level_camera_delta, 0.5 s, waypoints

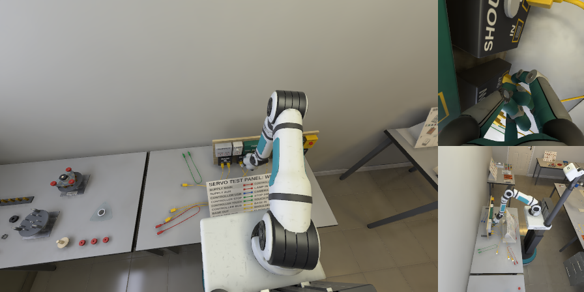R 189 978 586, -10 90 42, -52 31 -79, 22, tips 0 32 88, 13 -4 145, -2 -9 125, -8 13 146, 18 5 103. Base. Camera 1848, 0 80 60, 100 0 0

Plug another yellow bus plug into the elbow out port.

R500501495501500500498t500496512i481506488m490492482r512483487l503502488 B500500500
